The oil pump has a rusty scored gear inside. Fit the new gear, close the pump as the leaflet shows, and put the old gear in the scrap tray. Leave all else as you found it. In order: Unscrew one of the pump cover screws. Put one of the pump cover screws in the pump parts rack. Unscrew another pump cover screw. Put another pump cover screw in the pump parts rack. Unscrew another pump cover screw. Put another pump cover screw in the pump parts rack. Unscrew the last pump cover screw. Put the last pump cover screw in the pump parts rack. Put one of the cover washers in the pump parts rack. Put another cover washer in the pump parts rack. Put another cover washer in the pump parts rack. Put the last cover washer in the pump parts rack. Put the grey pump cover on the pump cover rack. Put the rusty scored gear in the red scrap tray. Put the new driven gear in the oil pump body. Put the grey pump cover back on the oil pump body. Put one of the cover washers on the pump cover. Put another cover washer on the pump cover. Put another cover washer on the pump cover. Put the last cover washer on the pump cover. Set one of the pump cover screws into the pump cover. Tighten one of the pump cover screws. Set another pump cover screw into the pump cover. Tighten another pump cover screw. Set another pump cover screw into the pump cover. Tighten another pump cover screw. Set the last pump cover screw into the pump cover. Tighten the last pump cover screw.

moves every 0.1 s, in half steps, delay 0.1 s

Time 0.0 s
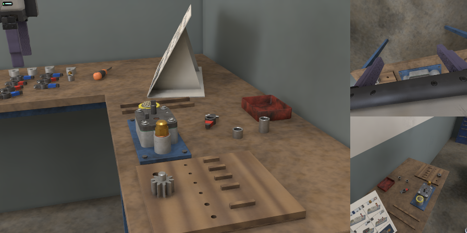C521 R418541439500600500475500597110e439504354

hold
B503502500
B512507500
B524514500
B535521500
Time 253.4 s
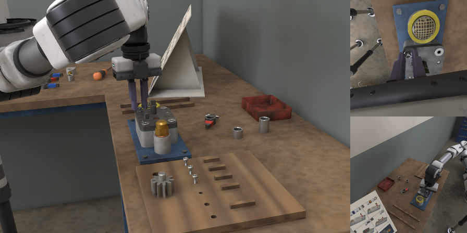C521 R474579467500600500596500528015e471516377

R500500500500608500500e498496499
R500500500500610500500e500502500
R500500500500610500500e500500500
R502500501500610500500e504506499
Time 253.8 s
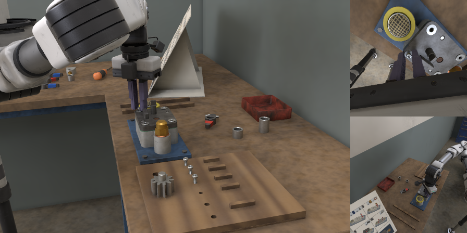C521 R474579467500600500587500451015e471516377

R502502501500610500500e498496499
R500502500500608500500e500498500
R498500499500608500500e502506499
R500500500500610500500e502502501
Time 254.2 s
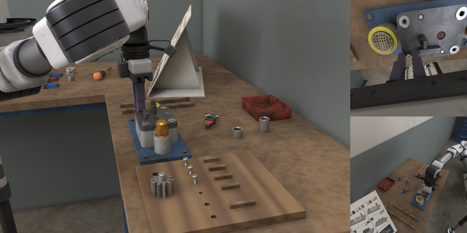C521 R474579467500600500525500403015e471516376

R500500500500610500500e499500502
R500498500500608500500e498494501
R500500500500598500500e493484502
R500500500500584500500e499498502
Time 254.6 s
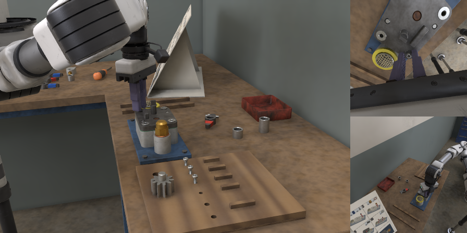C521 R474579467500600500441500419015e470515376

R498500499500562500500e504508501
R500500500500542500500e500502500
R500500500500522500500
hold
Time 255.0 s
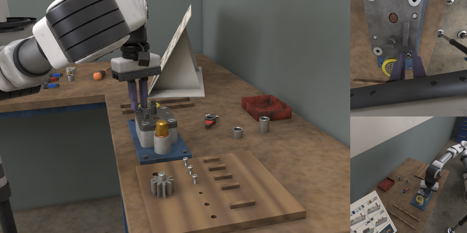C521 R474579467500600500415500448015e471515376

hold
hold
R500500500500500500485
hold
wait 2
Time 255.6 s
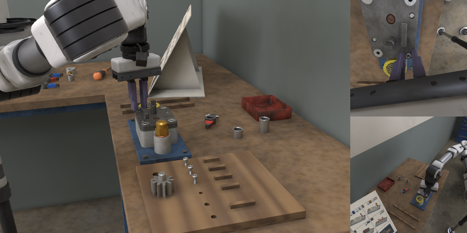C521 R474579467500600500413500451012e470515376

hold
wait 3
R500500500500494500500
R500500500500482500500
R500500500500464500500
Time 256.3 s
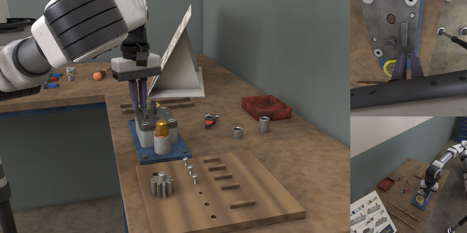C521 R474579467500600500414500450010e470515376

R500500500500444500500
R500500500500422500500
R500500500500404500500e522548502
R500500500500394500500e524554505
